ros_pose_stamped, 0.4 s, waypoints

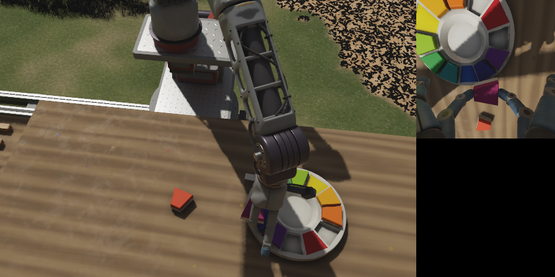R 882 309 934, 0 0 -100, 99 -11 0, 126, tips 18 -98 131, 18 104 128, -18 29 148, -18 -29 147. Camera 1249 227 1716, -57 -7 -82, -12 99 0
pose: {position: {x: 0.8820, y: 0.3094, z: 0.9337}, orientation: {x: -0.746, y: -0.666, z: 0.002, w: 0.001}}
gripper: {position: 0.1261}
thumb: {thumb_x: 0.0184, thumb_y: -0.0983, thumb_z: 0.1309}
index: {index_x: 0.0184, index_y: 0.1038, index_z: 0.1280}
middle: {middle_x: -0.0184, middle_y: 0.0293, middle_z: 0.1475}
ring: {ring_x: -0.0184, ring_y: -0.0291, ring_z: 0.1474}

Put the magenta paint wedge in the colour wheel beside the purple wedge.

pose: {position: {x: 0.9173, y: 0.3873, z: 0.9220}, orientation: {x: -0.736, y: -0.677, z: 0.001, w: -0.002}}
thumb: {thumb_x: 0.0184, thumb_y: -0.0978, thumb_z: 0.1315}
index: {index_x: 0.0184, index_y: 0.1041, index_z: 0.1277}
middle: {middle_x: -0.0184, middle_y: 0.0146, middle_z: 0.1437}
ring: {ring_x: -0.0184, ring_y: -0.0144, ring_z: 0.1436}
